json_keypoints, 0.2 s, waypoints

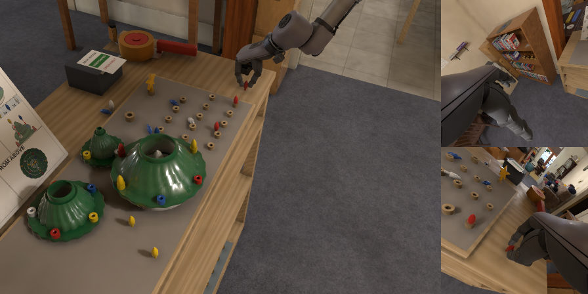R 143 -526 887, 0 0 -100, 51 -86 0, 1, tips 15 34 125, 21 57 126, 5 43 74, -11 40 65, -27 38 59. L 488 386 1467, 0 0 -100, -100 0 0, 96, tips 15 12 123, 26 -105 124, 5 -106 125, -16 -106 122, -40 -102 103. Base. Camera 864 185 1614, -48 -53 -71, -78 62 7
{"right": {"points": [143.5, -526.5, 1007.0, 137.9, -517.1, 887.0, 148.7, -535.3, 887.0], "thumb": [14.7, 33.9, 124.7], "index": [21.3, 56.9, 125.8], "middle": [5.0, 43.3, 73.9], "ring": [-11.3, 40.1, 65.4], "little": [-27.1, 37.7, 59.0]}, "left": {"points": [488.0, 385.9, 1586.6, 430.2, 386.1, 1466.5, 546.2, 386.0, 1466.7], "thumb": [15.0, 12.0, 123.1], "index": [25.9, -105.4, 124.4], "middle": [5.0, -106.2, 125.3], "ring": [-16.1, -106.3, 121.7], "little": [-39.7, -102.0, 103.2]}, "base": [0.0, 0.0, 0.000]}

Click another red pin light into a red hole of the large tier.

{"right": {"points": [143.9, -526.8, 1008.4, 138.6, -517.9, 888.4, 148.8, -535.1, 888.4], "thumb": [16.7, 48.4, 119.9], "index": [20.3, 43.0, 120.0], "middle": [5.0, 43.2, 71.3], "ring": [-11.3, 40.1, 62.8], "little": [-27.0, 37.7, 56.4]}}
